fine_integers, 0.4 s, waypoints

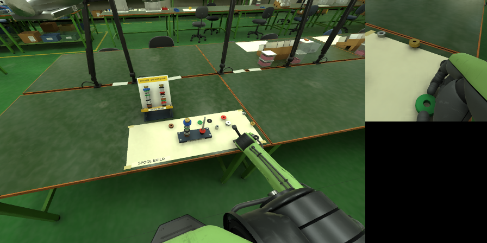R 447 -490 0, 44 1 -90, 2 -100 0, 17, tips 17 24 107, 17 68 108, 7 43 74, -10 40 66. Base. Head -18 48. Camera 125 -25 663, 64 -21 -74, -31 -95 0
44737,-49043,-34,-30570,-341,-7076,1688,1731,2370,10688,1736,6790,10758,653,4326,7391,-1000,4017,6561,0,0,0,-3157,8363

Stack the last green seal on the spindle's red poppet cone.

44845,-48658,2070,-30686,531,-7089,150,1731,3070,10388,1836,5890,10458,654,4334,6870,-999,4023,6042,2,0,2,-3135,8344
